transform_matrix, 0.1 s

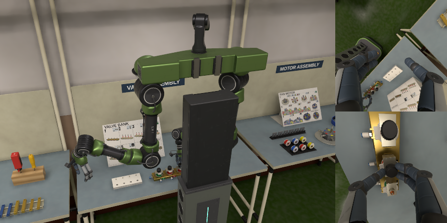R 324 -33 896, 18 0 -98, 98 4 18, 19, tips 0 -19 145, 12 17 147, -12 17 146. L 122 582 1137, 0 0 -100, 82 57 0, 60, tips 0 39 145, 12 -38 146, -12 -38 147. Base. Camera -1059 483 2111, 84 -26 -48, -30 -95 0
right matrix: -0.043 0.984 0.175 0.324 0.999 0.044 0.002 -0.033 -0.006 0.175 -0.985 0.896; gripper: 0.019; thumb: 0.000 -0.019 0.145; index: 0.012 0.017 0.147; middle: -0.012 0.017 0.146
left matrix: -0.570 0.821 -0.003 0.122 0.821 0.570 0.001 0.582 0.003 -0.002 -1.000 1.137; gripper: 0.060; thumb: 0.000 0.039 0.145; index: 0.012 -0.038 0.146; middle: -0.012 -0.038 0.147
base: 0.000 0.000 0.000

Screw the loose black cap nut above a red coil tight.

right matrix: 0.523 0.840 0.146 0.325 0.853 -0.515 -0.089 -0.032 0.000 0.171 -0.985 0.896; gripper: 0.005; thumb: 0.000 -0.007 0.140; index: 0.012 0.008 0.143; middle: -0.012 0.009 0.143
left matrix: -0.570 0.821 -0.003 0.122 0.821 0.570 0.002 0.582 0.003 -0.001 -1.000 1.137; index: 0.012 -0.037 0.146
